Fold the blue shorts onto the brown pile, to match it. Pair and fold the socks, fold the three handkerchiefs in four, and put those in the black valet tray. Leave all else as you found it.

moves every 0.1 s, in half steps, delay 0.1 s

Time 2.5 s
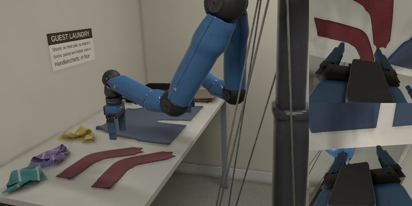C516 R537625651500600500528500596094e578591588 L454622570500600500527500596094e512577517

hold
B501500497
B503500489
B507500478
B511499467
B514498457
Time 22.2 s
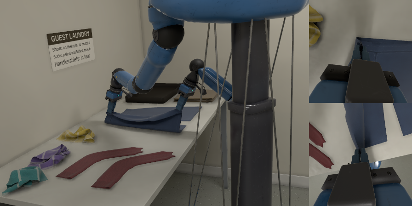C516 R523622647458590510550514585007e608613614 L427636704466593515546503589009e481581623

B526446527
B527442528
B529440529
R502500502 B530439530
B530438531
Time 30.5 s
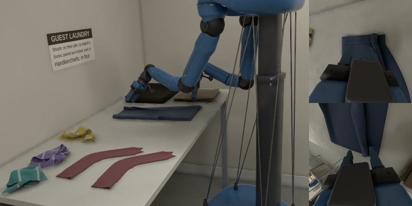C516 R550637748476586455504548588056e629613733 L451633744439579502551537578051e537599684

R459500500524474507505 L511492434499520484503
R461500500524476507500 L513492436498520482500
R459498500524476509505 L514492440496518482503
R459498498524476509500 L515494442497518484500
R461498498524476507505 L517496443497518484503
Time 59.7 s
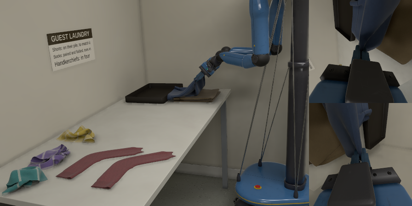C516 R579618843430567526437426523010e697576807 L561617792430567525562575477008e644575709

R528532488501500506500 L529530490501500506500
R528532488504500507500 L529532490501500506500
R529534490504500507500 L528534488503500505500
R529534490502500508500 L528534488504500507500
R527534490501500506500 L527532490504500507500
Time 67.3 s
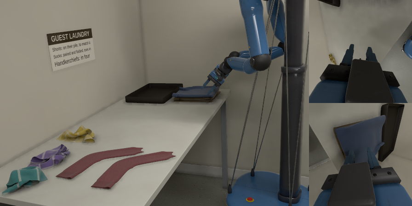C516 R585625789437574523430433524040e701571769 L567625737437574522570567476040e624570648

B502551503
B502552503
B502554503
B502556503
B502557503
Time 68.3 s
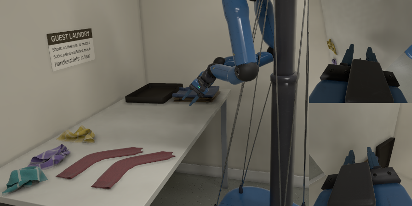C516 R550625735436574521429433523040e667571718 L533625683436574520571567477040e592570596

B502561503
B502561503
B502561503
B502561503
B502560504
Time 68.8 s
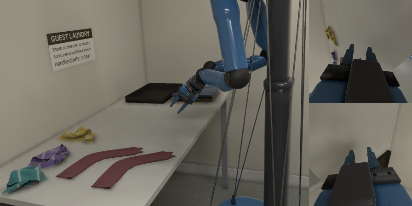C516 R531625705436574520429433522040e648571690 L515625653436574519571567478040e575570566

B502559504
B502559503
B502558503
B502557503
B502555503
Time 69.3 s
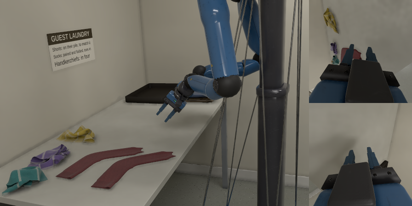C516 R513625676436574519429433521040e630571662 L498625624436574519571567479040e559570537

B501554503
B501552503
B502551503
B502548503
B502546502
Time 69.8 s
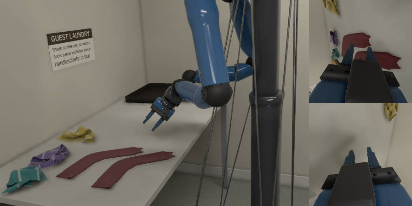C516 R499625651436574519429433520040e615571636 L484625599435574518571567480040e545570511

B501544502
B501542502
B501540502
B501537502
B501534502
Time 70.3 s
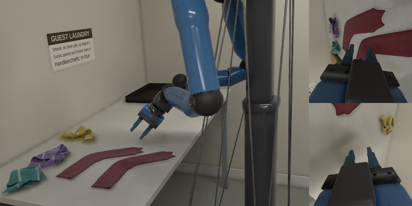C516 R485625627436574518428433519040e602571616 L471625575435574517572567481040e534570490

B501531502
B501528502
B501525502
B501523501
B501520501
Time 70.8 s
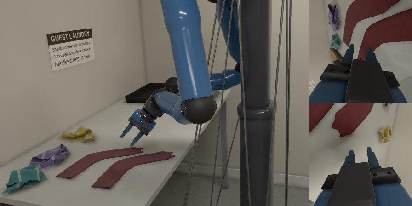C516 R476625612435574518428433519040e594571601 L462625559435574517572567481040e526570475

B501516501
B500512501
B500509500
B500506500
B500503500
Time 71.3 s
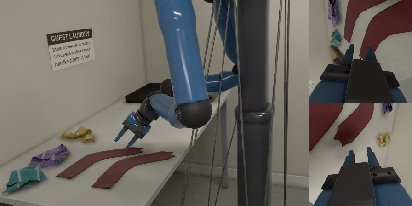C516 R472625604435574518428433519040e590571594 L458625551435574517572567481040e522570467

hold
hold
R500500500496506499500 L494500499502498498500
R500500498494512499500 L487500499503494495500
R497500495490518500500 L481500496505492493500
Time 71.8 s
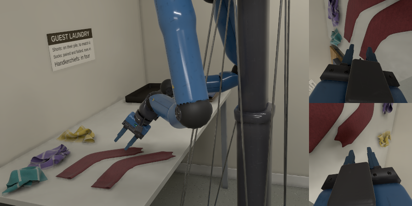C516 R472625604436575518428434521040e589571593 L458625551436575517572566482040e522570467

R497502495485524499500 L476500495507490493500
R497504495481528498500 L473500495506488491500
R498504492481532496500 L470500494506486489500
R497504495481532498500 L470502494506486489500
R497504495481532498500 L471502496508486490500
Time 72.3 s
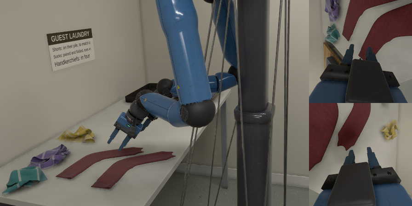C516 R471626602442579522435439547040e585572595 L451625550441579514579561494040e526571472

R499504494481532498500 L470502494508486490500
R496504493481530498500 L470502494506486489500
R496506493479530496500 L471504496506486489500
R497504495479532498500 L471504496508486488500
R499506494481532498500 L473504495508486488500
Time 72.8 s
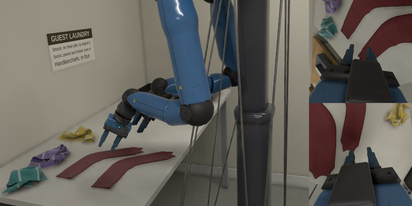C516 R471627600451584522453452574040e579574595 L443626548447584513585552509040e526573481

R497506495481530498500 L473504495508488490500
R497506495481530498500 L473506495506488491500
R499506494481532496500 L473504495506486489500
R497504495481532498500 L473504497508486488500
R497506496481532498500 L473506497508486488500
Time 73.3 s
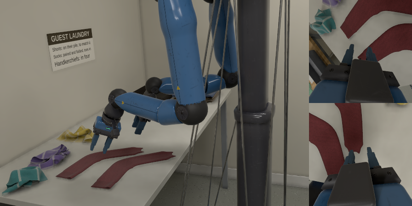C516 R470629599459589520478469592040e573575595 L435628547455589512588541523040e522575488

R499508496481530498500 L473506497506486489500
R499506494481530498500 L473504497506486491500
R499506494481532498500 L475504497508486490500
R497506496481532498500 L475506499508486488500
R497508496485532497500 L473506499504484489500
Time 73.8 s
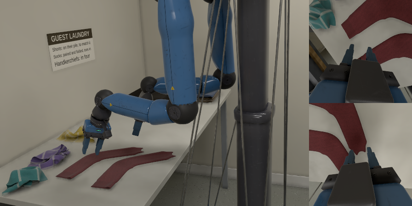C516 R469630597466593516504485599040e569575594 L428629546462592513588531536040e516575494

R497508496489534494500 L475506497500480490500
R497508496491536494500 L475508499500480490500
R497508496491536496500 L475510499500480492500
R497508495491534496500 L475508499500480492500
R497508495491534494503 L477508499500480490503
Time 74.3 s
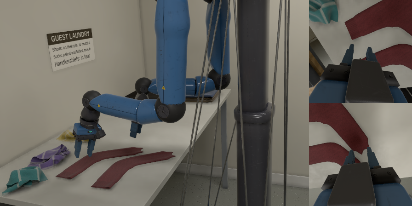C516 R469633596475596514539497592040e563576593 L420632546470595510582520554040e507575500

R497510496491536494500 L475510499502480489500
R498510498491536494500 L475512499502480489500
R498510498491536496500 L475512499500480492500
R495510497493534495496 L478512501500480492496
R497512496491534494500 L478512501500480490500
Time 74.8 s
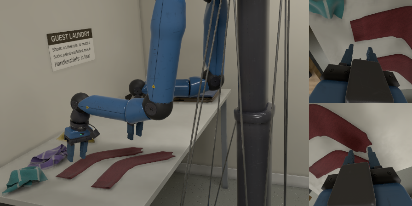C516 R468635596484598512565501576043e556576593 L414635546477597506573513568043e497574505

R495512497491536494500 L477512499500480490500
R496512499491536496505 L477512499502480489505
R496512499491534496500 L478514501502480491514
R498512498491534494500 L478514502500480492500
R498512498491536494500 L480514500500480490500
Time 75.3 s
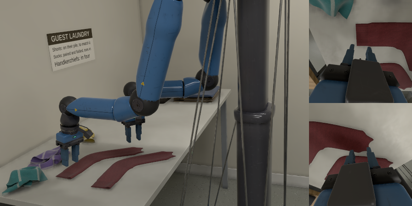C516 R466639595494600507589502546038e550575593 L407639545486599503557505582038e486571509

R496512499493534495500 L480514500500482492500
R496512499493530495500 L482512502500484492497
R498508498493522497500 L486508501501488494500
R500506500496516499500 L490506500501492496500
hold
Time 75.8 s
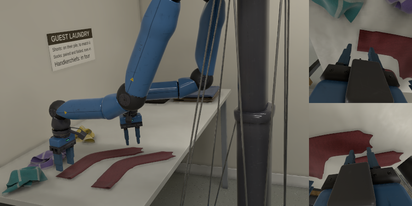C516 R465643594500600500598500518038e545574593 L401643546494600502544501590048e476567513

L500500500500498500500
hold
hold
hold
hold
R503506504 L501506506
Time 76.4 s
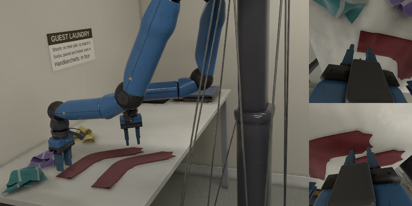C516 R465643594500600500599500515038e545574593 L401643546495600502542500591039e475566513

R506514507500502500500 L505514513500500498500
R508524511 L506522519499502496500
R506528511 L502526522499502494500
R504528507 L501528516
R501524504 L500524508500500498500
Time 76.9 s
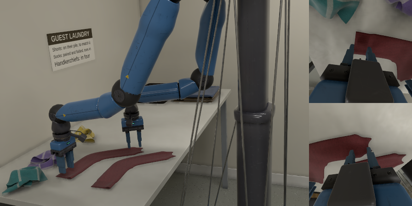C516 R467648596500600500599500514038e545574594 L402648549498600501542500591039e471564516

R500518500 L501518504500500498500
R502510500 L500510502500500498500
hold
hold
R500500500
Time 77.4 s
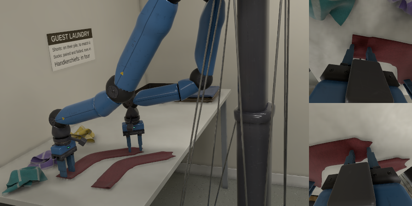C516 R467652597500600500599500514038e545574594 L402652551500600501542500591039e468561518

hold
hold
R500502500 L502502500
L502504500
R500502500 L500506500
L500506500
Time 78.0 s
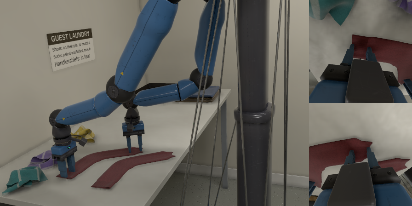C516 R467653597500600500599500514038e545574594 L402653551500600501542500591039e468562518

R500502500 L500506500
R500504500
hold
R500502500502502498492 L500506500500500500492
R500504500
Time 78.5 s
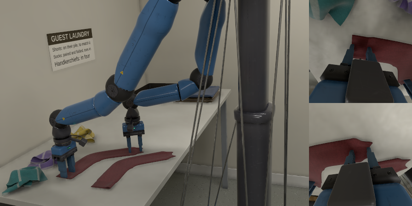C516 R467653597499600500599501514038e544574594 L402653551500600500542500591039e467561519

hold
hold
hold
hold
R500506500500500498494 L502506500500500498493
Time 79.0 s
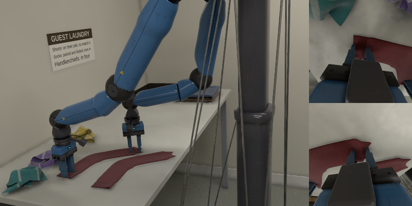C516 R467653597500600500599500513030e544574594 L402653551499600500542500591031e467561519

R498504500 L502506502
R498504498500500500494 L505506503500500500494
R496504499 L505506505
R496504499500500498493 L505506505500500500493
R494504499 L505506505
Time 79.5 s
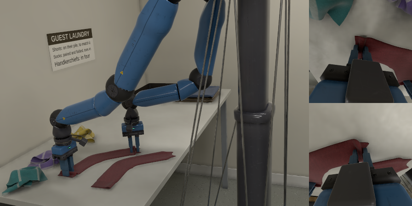C516 R466653597500600500599500513018e544574594 L402653551499600500542500591018e467561519

R494504499500500500496 L505506505500500498496
R494504499500500500500 L503506505
R494504499500500498495 L503506505
R494504499 L505506505
R494504499500500500500 L505506505
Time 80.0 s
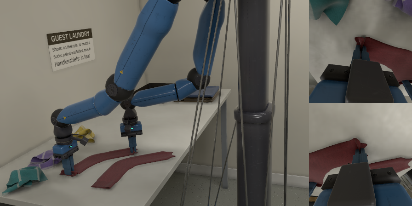C516 R465653597500600500599500513003e541574594 L403653553500600500543500591007e467561520

R492504500 L505506505
R492504500 L505506505
L503506504
hold
hold
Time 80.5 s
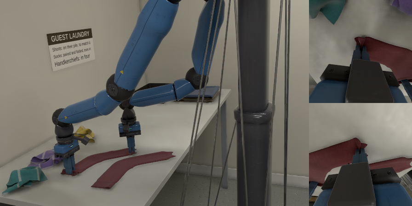C516 R463653596500600500599500513003e540573594 L403653554500600500543500590007e467561521

R502492498 L506494499
R505480497 L509482496
R511466494500498500500 L512466491502500500495
R518454490 L518454488
R526458486500498500500 L529458482500498500500
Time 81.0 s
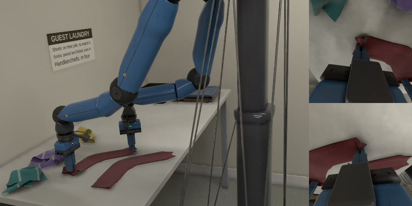C516 R464650596500600500599500513003e543574594 L405650554500600500543500590006e472564518

R529466484500498500500 L536466478500496500500
R537474480500496500500 L541474473
R543480479500494500500 L545480468500496498500
R546486476 L550484465500494498500
R546488474500496500500 L554488466500494500500
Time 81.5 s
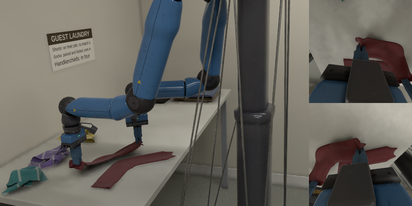C516 R472640592500600500599500516003e553575593 L414640548500600501541499591003e485571510

R546494474500496498500 L555496468500496500500
R542502477500496498500 L553502471500496500500
R538516478500496500500 L550516473500496500500
R534528477498496500500 L546530476500496500500
R532536477498496500500 L545536479500496500500
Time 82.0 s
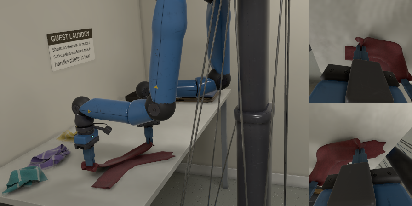C516 R486640584500600501598500520003e565575594 L430640539500600501536499593003e501575502

R532538479500496500500 L545536479500496498500
R533536481500496500500 L543536479
R529532484 L537532480500498500500
R522524487 L527524484
R516516490 L518516488
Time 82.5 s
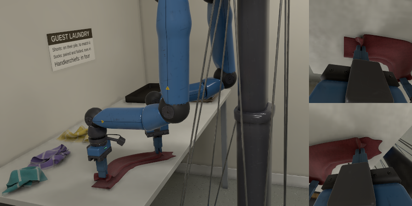C516 R494649579500600500597500523003e571575596 L441650533501600501533499594003e511576497

R507508494 L509510494
R502502500500498500500
hold
hold
hold
